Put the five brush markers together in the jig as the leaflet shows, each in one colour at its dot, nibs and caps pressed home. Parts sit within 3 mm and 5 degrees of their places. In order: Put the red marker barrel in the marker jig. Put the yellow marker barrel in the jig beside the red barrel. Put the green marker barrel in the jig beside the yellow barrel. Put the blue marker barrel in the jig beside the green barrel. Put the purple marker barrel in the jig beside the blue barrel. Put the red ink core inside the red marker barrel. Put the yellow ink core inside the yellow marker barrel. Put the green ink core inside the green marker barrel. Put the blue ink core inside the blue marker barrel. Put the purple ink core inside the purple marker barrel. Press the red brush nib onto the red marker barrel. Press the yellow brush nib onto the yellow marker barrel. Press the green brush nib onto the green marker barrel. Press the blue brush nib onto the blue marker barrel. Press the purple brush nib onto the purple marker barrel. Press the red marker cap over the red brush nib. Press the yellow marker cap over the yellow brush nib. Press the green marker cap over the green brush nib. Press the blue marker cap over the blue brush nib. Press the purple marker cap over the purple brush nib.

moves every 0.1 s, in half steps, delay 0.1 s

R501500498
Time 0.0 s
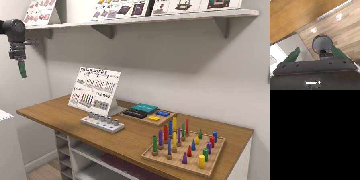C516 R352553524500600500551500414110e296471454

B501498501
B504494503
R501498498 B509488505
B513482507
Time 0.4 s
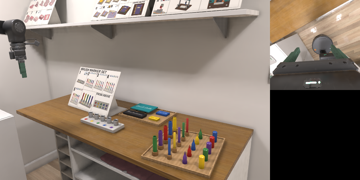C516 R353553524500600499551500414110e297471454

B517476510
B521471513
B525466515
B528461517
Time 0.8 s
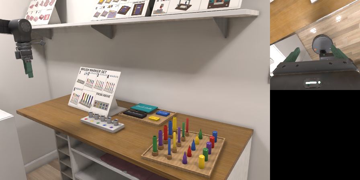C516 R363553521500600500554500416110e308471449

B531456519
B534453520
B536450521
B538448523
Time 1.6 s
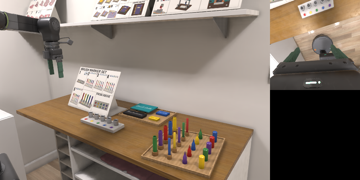C516 R401553512500600500565500424110e355471435

B542443525
B540444524
B539446523
B538449522
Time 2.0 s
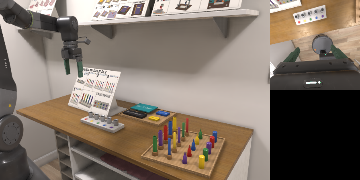C516 R424553509500600500571500429110e383471429

B536452522
B532455520
B529459518
B526463516
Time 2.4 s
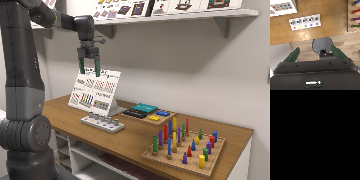C516 R443553509500600499575500434110e408471425

B523468514
B520473511
B516478509
B511484507
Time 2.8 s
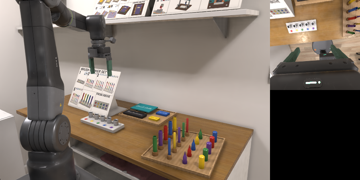C516 R455553509500600500578500437110e425471424

B506491504
B502496502
hold
hold
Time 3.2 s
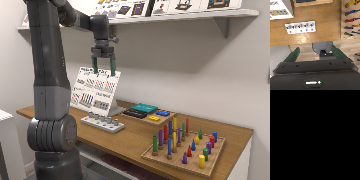C516 R457553509500600500578500438110e430471424

hold
hold
R508502494500500500460
R515508490500500500460
R525514484500500500460
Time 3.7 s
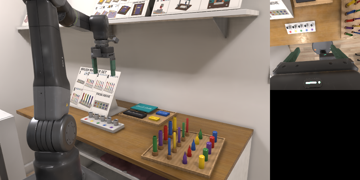C516 R458553508500600499578500438110e430471424

R537522479
R553528473500500500460
R566534470500500500473
R573540466
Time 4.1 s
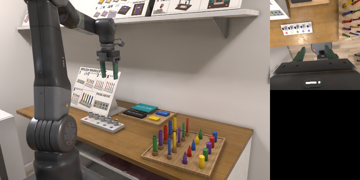C516 R466558504500600499578500438057e431471424

R578544463
R579546461
R579544461
R576546463501500498500
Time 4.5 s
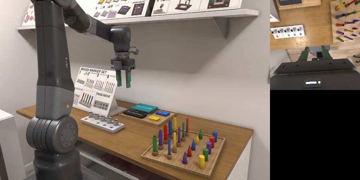C516 R483567497499600499578500438044e436472427

R576548463
R578550465
R577548467
R575550469
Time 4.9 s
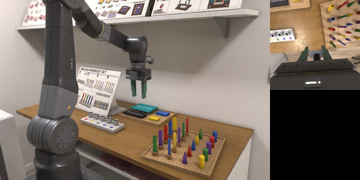C516 R500578489499600500578500438044e443474432

R572552470
R567554475
R560552479
R548542484
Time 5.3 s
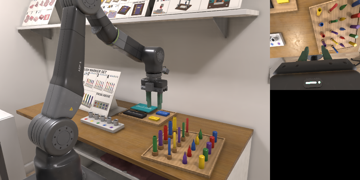C516 R516590483499600500578500438044e455478439

R536530489
R522520494
R513512497
hold
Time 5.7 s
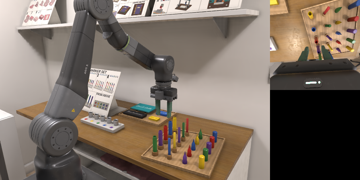C516 R525598480500600500578500438044e463482443

hold
hold
R499498498
hold
R497496497
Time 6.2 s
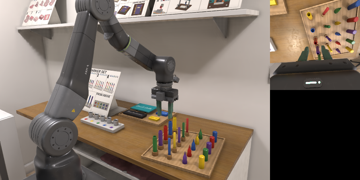C516 R526598480500600500578500438044e464482443

hold
hold
hold
R499506498500500500492
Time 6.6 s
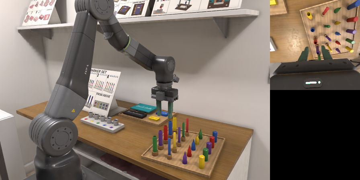C516 R526598480500600500578500438044e463482443

R499514498
R501524498
R502530501
R501540498
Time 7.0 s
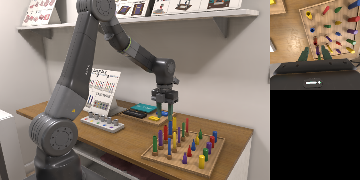C516 R526601480500600500578500438044e465483444

R499548498
R498548499
R498544501
R498536499
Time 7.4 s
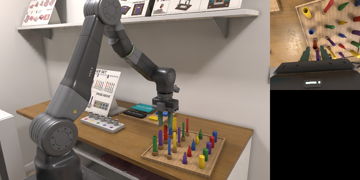C516 R526611480500600500578500438036e469487449

R499528496
R499518496
R498510499
hold
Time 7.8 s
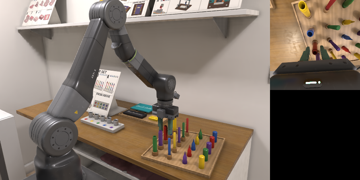C516 R526618480500600500578500438036e473490452

R498500499
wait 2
R500500500500498500494
hold
R499498498500500500500
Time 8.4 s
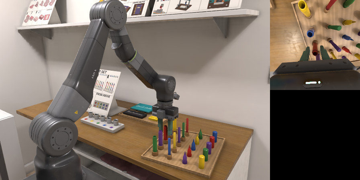C516 R527619480500600500579500438036e473490452

R499498498500502500494
hold
R498498499500500500494
hold
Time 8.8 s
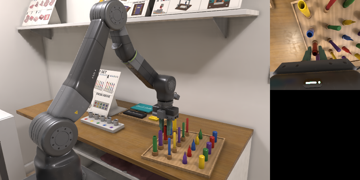C516 R527619480500600500578500438024e473490452

R498498499500500500494
R498500499
hold
hold
R498500499500500500494
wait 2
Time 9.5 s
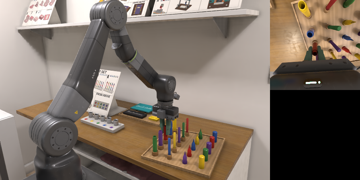C516 R527619480500600499578500438017e473490452

R499492498
R499482498
R499468498
R498456499
R493442502
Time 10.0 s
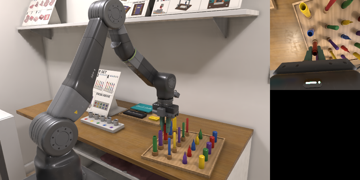C516 R527615480500600499578500438017e471488450

R485430508
R464434525
R442448544
R427472555
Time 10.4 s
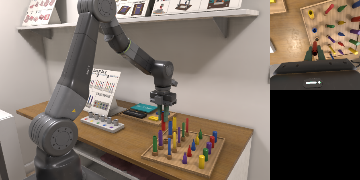C516 R523601483500600500578500438017e463483445

R420490559
R417498562
R417498562
R415498560
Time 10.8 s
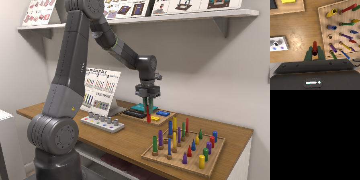C516 R506598496500600499578499438017e454480447

R415498560
R417500562
R419502563
R419500561
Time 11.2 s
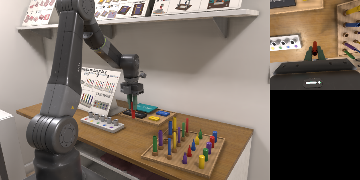C516 R487598510500600499578499438017e446481452

R417498560
R418498559
R418498559
R417496560
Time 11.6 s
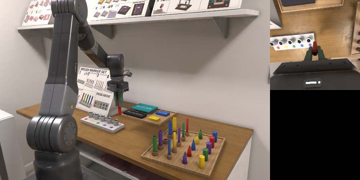C516 R469598524500600499578499438017e438482458

R417498562
R417500560
R420500559
R420498559
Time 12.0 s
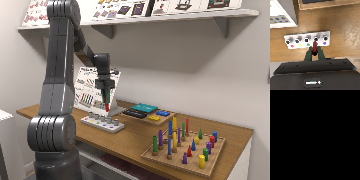C516 R451598537500600499578499438017e431486465

R420500559
R428500553
R440500546
R453498537
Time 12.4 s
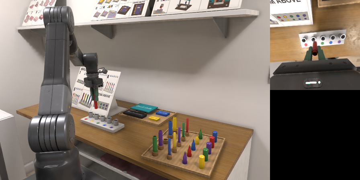C516 R433598551500600499578499438017e423491473

R461498529
R472498519
R485500510
hold
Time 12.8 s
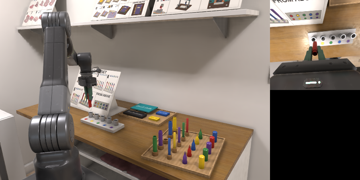C516 R424598558500600499578500438017e419495477

hold
hold
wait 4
R502504499
R502512499
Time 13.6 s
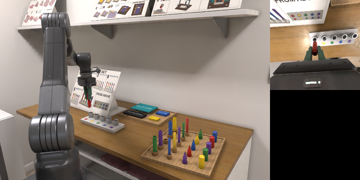C516 R424598558500600499578500438017e418495478

R502520499
R501522498
R501522498
R501518498
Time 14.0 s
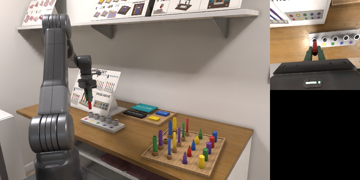C516 R424603559500600499578500438017e418497479

R501512498
R501506498
hold
hold
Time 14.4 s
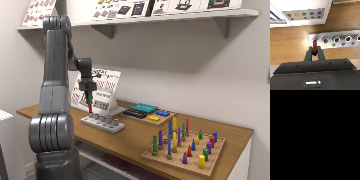C516 R424606559500600499578500438017e418498481

hold
R499502498
R500504500
R500504500
R501502498
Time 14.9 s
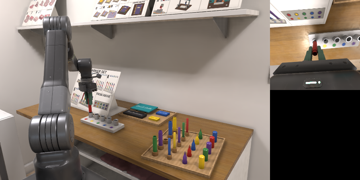C516 R424607559500600499578500438017e418499481

R499502498
hold
hold
hold
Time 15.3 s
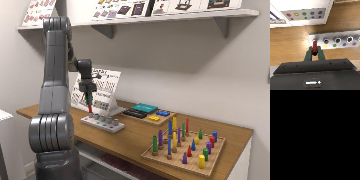C516 R424607559500600499578500438017e418499482

hold
R501500496
R501504496
R501506498
R501508498
R501510498
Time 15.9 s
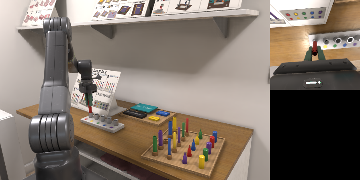C516 R424609559500600499578500438017e418500482

R501510496
R501508496
R501508498
R501510496
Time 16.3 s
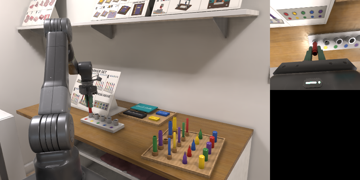C516 R424611559500600499578500438017e418500483

R501510496
R501508496
R499506496
R499504498
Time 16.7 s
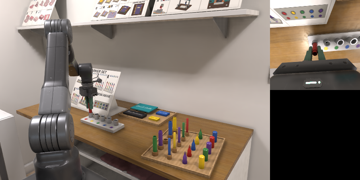C516 R424614559499600500578500438017e418501484

R501504498
R501504498
R501502498
R501502498
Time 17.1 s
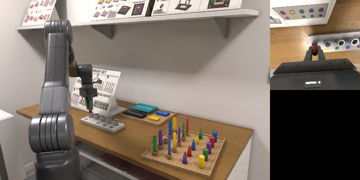C516 R424615559500600499578500438017e418502485

R501502498
R501504498
R501498498
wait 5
R499498498500500500516
hold
hold
hold
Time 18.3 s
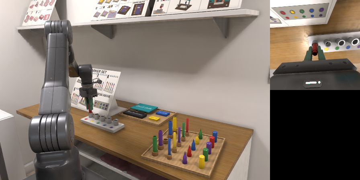C516 R424615559500600499578500438017e418502485

hold
R501498496
hold
hold
R501498498
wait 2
R501488498
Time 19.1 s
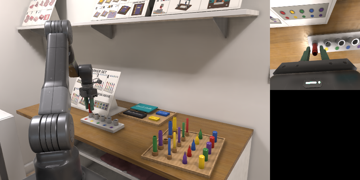C516 R424615559500600499578500438033e418502485

R499478496
R499464496
R501454496
R503450497
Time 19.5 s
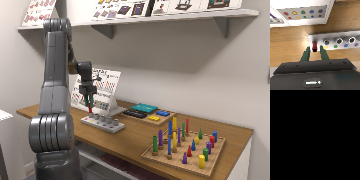C516 R424610559500600499578500438033e418500483

R508452494
R518458488
R529464483
R546470475
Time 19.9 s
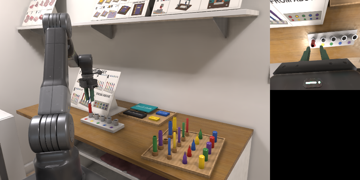C516 R427600558500600499578500438033e419496478

R562474471
R576480465
R588484460501500498503
R594488453
